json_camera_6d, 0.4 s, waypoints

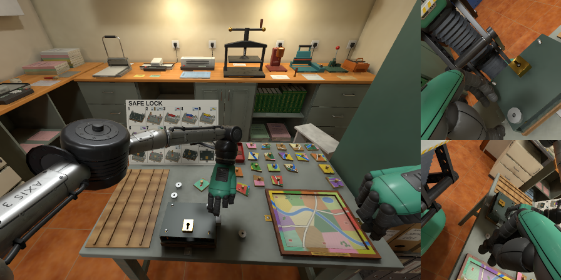R 290 157 311, 1 80 60, -100 -4 7, 0, tips 16 63 116, 24 50 125, 5 39 120, -10 41 62, -22 40 56. L 18 198 556, 1 80 60, 20 -59 78, 36, tips 15 -22 124, 23 -73 125, 6 -72 125, -10 -40 66, -21 -39 60. Base. Head 6 34. Camera 1396, -1 -80 -60
{"right": {"position": [0.290, 0.157, 0.311], "rotation": [-0.085, 0.599, -0.796, -0.996, -0.044, 0.073], "gripper": 0.000, "thumb": [0.016, 0.063, 0.116], "index": [0.024, 0.050, 0.125], "middle": [0.005, 0.039, 0.120], "ring": [-0.010, 0.041, 0.062], "little": [-0.022, 0.040, 0.056]}, "left": {"position": [0.018, 0.198, 0.556], "rotation": [-0.979, -0.117, 0.165, 0.202, -0.590, 0.782], "gripper": 0.036, "thumb": [0.015, -0.022, 0.124], "index": [0.023, -0.073, 0.125], "middle": [0.006, -0.072, 0.125], "ring": [-0.010, -0.040, 0.066], "little": [-0.021, -0.039, 0.060]}, "base": [0.000, 0.000, 0.000], "head": [0.110, 0.591]}

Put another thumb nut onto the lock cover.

{"right": {"position": [0.290, 0.157, 0.311], "rotation": [-0.085, 0.599, -0.796, -0.996, -0.044, 0.073], "gripper": 0.000, "thumb": [0.016, 0.052, 0.121], "index": [0.023, 0.046, 0.124], "middle": [0.006, 0.046, 0.123], "ring": [-0.010, 0.041, 0.062], "little": [-0.021, 0.040, 0.056]}, "left": {"position": [0.033, 0.200, 0.548], "rotation": [-0.999, 0.027, -0.020, -0.032, -0.601, 0.799], "gripper": 0.035, "thumb": [0.015, -0.022, 0.124], "index": [0.023, -0.072, 0.125], "middle": [0.006, -0.072, 0.126], "ring": [-0.010, -0.040, 0.066], "little": [-0.021, -0.039, 0.059]}, "base": [0.000, 0.000, 0.000], "head": [0.110, 0.591]}
